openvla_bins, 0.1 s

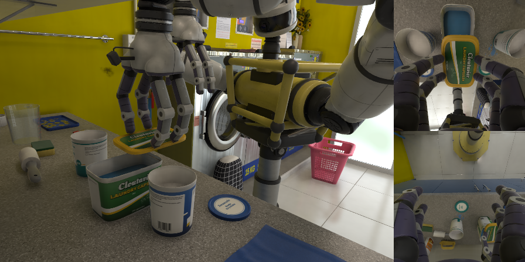R -54 -179 991, -5 96 29, 72 23 -65, 202, tips 29 -117 235, 29 116 235, -29 116 235, -29 -116 235. L -116 -3 671, -8 93 35, -72 -30 63, 82, tips 29 53 234, 29 -55 234, -29 -55 234, -29 57 234. Camera 382, 4 -96 -29

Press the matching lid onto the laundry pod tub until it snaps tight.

128 128 128 128 128 128 255 128 128 128 128 128 128 128 128 128 128 128 128 119 131 118 130 128 131 84 128 128 128 128 128 128 128 128 128 128 128 128
